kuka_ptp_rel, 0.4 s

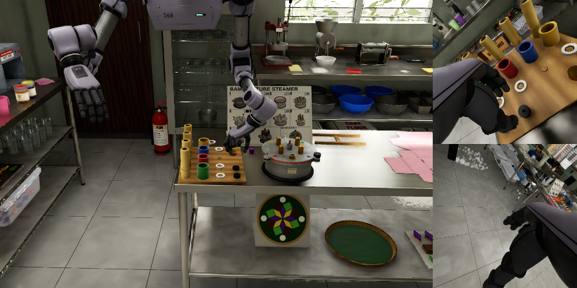R joints 11 30 122 48 -92 -12, 481 -310 413, 0 0 -100, 82 57 0, 96, tips 15 -12 123, 26 105 124, 5 106 125, -16 106 122, -40 102 103. L joints -26 5 109 40 -90 -102, 182 195 107, 0 0 -100, 19 98 0, 44, tips 14 -17 124, 23 -76 125, 5 -76 125, -11 -40 66, -27 -38 59. Torso joints 706. Base. Camera 1582 -103 806, -90 13 -43, 14 99 0

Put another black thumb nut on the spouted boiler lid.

L: PTP_REL {A1 1.64, A2 -0.58, A3 -6.22, A4 -0.28, A5 3.54, A6 -2.86}
L: GRIP(43.2)
